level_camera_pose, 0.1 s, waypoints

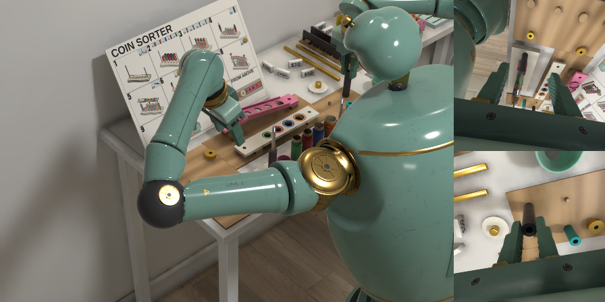R 325 1159 1710, 0 100 1, 65 0 -76, 19. L 1 1023 1276, 27 94 22, -64 0 77, 55. Base. Camera 1241, 0 64 76, 100 0 0
R581790678500600501565500424019 L500756569527594522436500577055 B500500500

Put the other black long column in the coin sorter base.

R581785678500600500565500424017
